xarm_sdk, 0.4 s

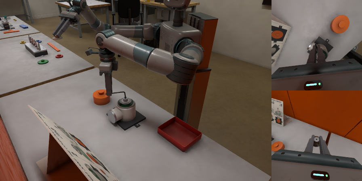R 794 -99 327, 62 56 -56, 67 -74 0, 22. L 566 357 154, 2 3 -100, -35 -94 -3, 7. Base. Camera 667 1174 665, -23 -82 -52, -96 27 0
right.set_servo_cartesian([794.3, -98.9, 327.2, 179.8, -56.1, 42.4])
right.set_gripper_position(143)
left.set_servo_cartesian([565.9, 357.2, 154.2, -178.3, -0.4, -20.6])
left.set_gripper_position(47)
base.move(0.0, 0.0, 0.0)

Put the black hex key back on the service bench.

right.set_servo_cartesian([794.1, -100.6, 327.4, 179.9, -56.2, 42.3])
right.set_gripper_position(0)
left.set_servo_cartesian([564.5, 354.4, 155.2, -177.9, -0.5, -22.9])
left.set_gripper_position(0)
base.move(0.1, 0.2, 0.0)
